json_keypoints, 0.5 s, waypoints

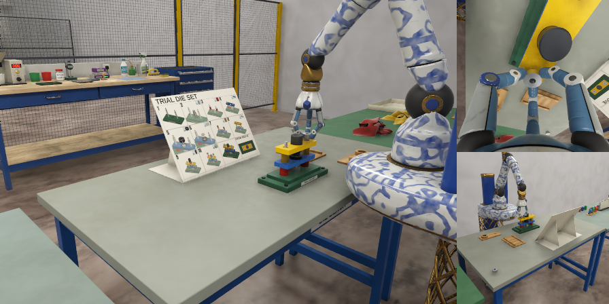R 415 5 146, 0 0 -100, 100 -6 0, 25, tips 0 -20 145, 18 10 145, -18 11 145. Base. Camera -200 1027 442, 66 -69 -30, -72 -70 1
{"arm": {"points": [415.7, 4.6, 266.2, 392.8, 5.9, 146.2, 437.9, 3.2, 146.1], "thumb": [0.0, -20.5, 145.3], "index": [18.2, 9.8, 145.4], "middle": [-17.8, 10.7, 145.1]}, "base": [0.0, 0.0, 0.000]}

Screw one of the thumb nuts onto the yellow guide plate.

{"arm": {"points": [416.3, 5.5, 265.9, 405.3, 15.7, 145.9, 427.1, -5.3, 146.0], "thumb": [0.0, -10.6, 140.8], "index": [5.7, 2.3, 138.6], "middle": [-5.9, 3.4, 139.2]}}
